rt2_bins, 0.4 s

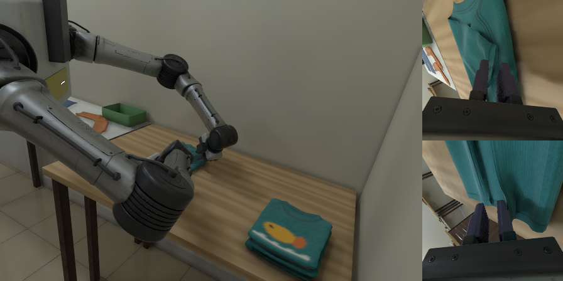R 316 -13 46, -53 42 -74, 58 -46 -67, 17. L 530 171 55, -25 66 -71, 21 -68 -70, 16. Base. Camera 332 -770 533, 22 89 -40, 98 -18 12

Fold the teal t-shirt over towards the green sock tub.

0 136 122 152 100 93 130 210 132 118 151 84 111 131 213 128 128 128
